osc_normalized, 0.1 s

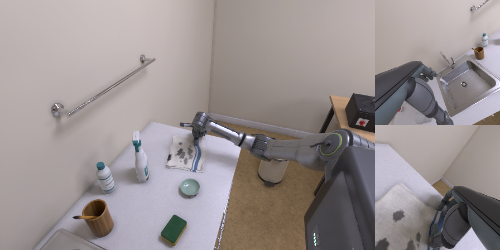R 646 -641 -1, 4 6 -100, 26 -97 -4, 28, tips 20 24 128, 20 87 130, 8 52 89, -12 48 79, -25 46 71. L 443 406 512, 0 0 -100, -100 0 0, 114, tips 18 13 147, 25 -124 148, 5 -124 149, -15 -125 145, -33 -123 122. Camera 334 266 822, 30 -75 -59, -93 -37 -1

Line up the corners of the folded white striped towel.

[0.001, 0.002, -0.005, 0.000, 0.000, 0.000, 0.52, 0.000, 0.000, 0.000, 0.000, 0.000, 0.000, 0.000, 0.000, 0.000, 0.000, 0.000, 0.000, 0.000, 0.000, 0.000, -0.002, 0.000, 0.001, 0.000, 0.000, 0.000, -1.00, 0.000, 0.000, 0.000, 0.000, 0.000, 0.000, 0.000, 0.000, 0.000, 0.000, 0.000, 0.000, 0.000, 0.000, 0.000]
